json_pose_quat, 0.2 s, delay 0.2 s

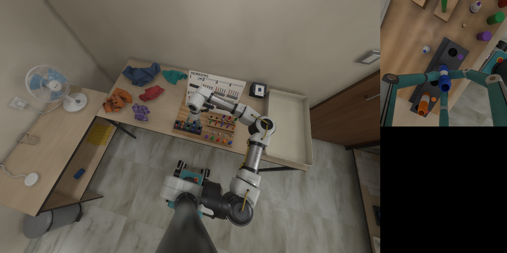R 471 93 120, 0 0 -100, -100 -3 0, 15, tips 0 -13 198, 13 7 198, -11 7 199. Base. Camera 116 13 998, 34 11 -93, 29 -96 0
{"arm": {"position": [0.471, 0.093, 0.120], "rotation": [0.001, 0.719, -0.695, 0.002], "gripper": 0.015, "thumb": [0.000, -0.013, 0.198], "index": [0.013, 0.007, 0.198], "middle": [-0.011, 0.007, 0.199]}, "base": [0.000, 0.000, 0.000]}

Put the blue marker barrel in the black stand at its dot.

{"arm": {"position": [0.470, 0.092, 0.103], "gripper": 0.000, "thumb": [0.000, 0.002, 0.193], "index": [-0.007, -0.004, 0.189], "middle": [0.009, -0.006, 0.189]}}
